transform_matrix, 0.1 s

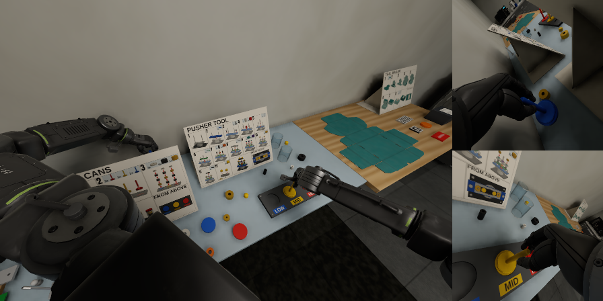R 571 4 94, 3 -1 -100, 99 16 3, 15, tips 13 26 105, 20 54 106, 5 53 106, -8 35 49, -18 34 45. L 304 595 146, 0 0 -100, -86 51 0, 5, tips 13 -30 104, 20 -46 106, 5 -48 105, -8 -34 49, -18 -34 45. Base. Head 35 46. Camera 119 49 655, 57 40 -72, 57 -82 0
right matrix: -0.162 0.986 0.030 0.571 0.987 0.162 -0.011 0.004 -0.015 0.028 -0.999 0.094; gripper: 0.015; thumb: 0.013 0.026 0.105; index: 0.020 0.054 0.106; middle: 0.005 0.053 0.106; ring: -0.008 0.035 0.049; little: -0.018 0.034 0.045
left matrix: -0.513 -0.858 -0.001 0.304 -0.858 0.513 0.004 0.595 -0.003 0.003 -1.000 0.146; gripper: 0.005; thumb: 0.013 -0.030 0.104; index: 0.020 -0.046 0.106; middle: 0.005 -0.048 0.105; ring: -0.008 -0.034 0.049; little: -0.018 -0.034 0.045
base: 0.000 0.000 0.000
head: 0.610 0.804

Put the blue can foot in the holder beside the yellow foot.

right matrix: -0.237 0.971 0.031 0.566 0.971 0.237 -0.010 -0.002 -0.017 0.027 -0.999 0.131; gripper: 0.030; thumb: 0.013 0.018 0.104; index: 0.020 0.061 0.105; middle: 0.005 0.060 0.105; ring: -0.008 0.033 0.052; little: -0.018 0.032 0.047
left matrix: -0.514 -0.858 -0.002 0.309 -0.858 0.514 0.000 0.584 0.001 0.002 -1.000 0.198; gripper: 0.000; thumb: 0.014 -0.036 0.102; index: 0.019 -0.042 0.104; middle: 0.005 -0.045 0.104; ring: -0.008 -0.034 0.050
